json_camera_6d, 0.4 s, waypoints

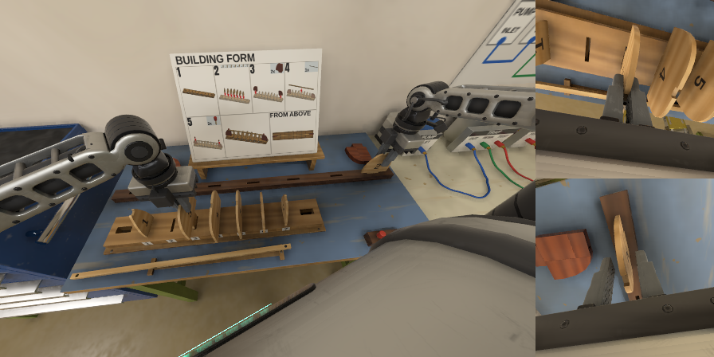R 380 -65 590, 0 62 78, 12 78 -62, 28. L -206 70 440, 0 62 78, 99 -9 7, 6. Base. Head -25 52. Camera 504, 0 -62 -78
{"right": {"position": [0.380, -0.065, 0.590], "rotation": [0.993, -0.087, 0.076, 0.116, 0.776, -0.620], "gripper": 0.028}, "left": {"position": [-0.206, 0.070, 0.440], "rotation": [-0.112, -0.779, 0.617, 0.994, -0.089, 0.067], "gripper": 0.006}, "base": [0.000, 0.000, 0.000], "head": [-0.439, 0.899]}

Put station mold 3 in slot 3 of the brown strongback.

{"right": {"position": [0.380, -0.065, 0.590], "rotation": [0.993, -0.088, 0.076, 0.116, 0.777, -0.619], "gripper": 0.028}, "left": {"position": [-0.206, 0.072, 0.444], "rotation": [-0.103, -0.780, 0.617, 0.995, -0.077, 0.069], "gripper": 0.000}, "base": [0.000, 0.000, 0.000], "head": [-0.438, 0.899]}
